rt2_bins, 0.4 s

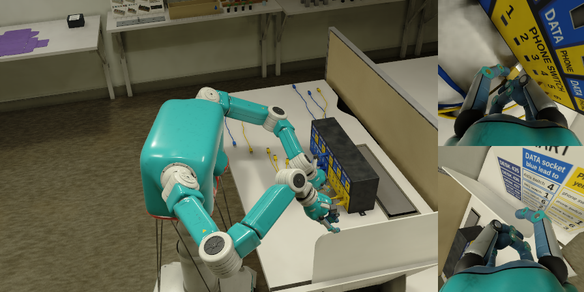R 532 -337 1025, 64 0 -77, -77 0 -64, 0, tips 0 16 97, 19 0 123, 0 -16 72, -18 0 123. L 552 146 754, 53 29 -80, 69 40 61, 0, tips 0 -17 96, 11 0 121, 0 16 69, -12 0 122. Base. Camera 369 -1323 2014, -14 80 -58, 99 13 -7

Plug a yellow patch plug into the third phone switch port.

0 128 128 128 128 128 128 255 128 128 128 128 128 128 128 128 128 128 128 128 134 132 129 123 128 119 255 128 128 128 128 128 128 128 128 128 128 128 128 128 128 128
